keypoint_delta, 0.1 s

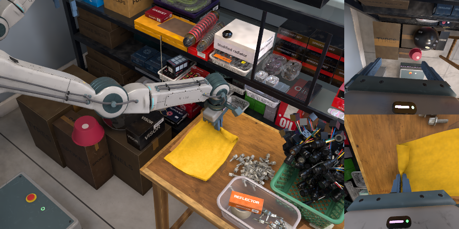R 161 951 908, 12 99 10, -62 16 -77, 4. L -476 771 1455, 0 100 0, 77 0 -64, 110. Camera 977, -1 70 71, 100 1 0

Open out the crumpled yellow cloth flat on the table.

R504483503523492530488506486 L500500500500499499500499499
